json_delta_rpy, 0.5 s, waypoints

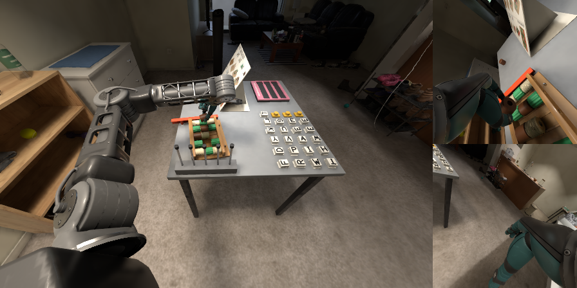R 433 -365 162, 0 0 -100, 100 0 0, 96, tips 15 -12 123, 21 106 124, 4 106 125, -13 107 122. L 400 592 122, -36 8 -93, -20 -98 -1, 18, tips 14 -24 124, 15 -69 125, 6 -45 63, -10 -43 56. Base. Head 63 49. Camera 195 69 557, 30 59 -75, 89 -45 0

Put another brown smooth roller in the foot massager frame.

{"right": {"position": {"x": 0.1, "y": 0.3, "z": 0.1}}, "left": {"position": {"x": -7.7, "y": -30.1, "z": 0.7}, "rotation": {"roll": -1.1, "pitch": 7.5, "yaw": -2.7}, "grip": 0.03, "thumb": {"thumb_x": 1.7, "thumb_y": -14.0, "thumb_z": -3.0}, "index": {"index_x": 2.2, "index_y": 13.2, "index_z": -3.1}, "middle": {"middle_x": 0.0, "middle_y": 0.0, "middle_z": -0.1}, "ring": {"ring_x": 0.0, "ring_y": 0.0, "ring_z": -0.1}}, "head": {"pan": -0.1, "tilt": 0.0}}
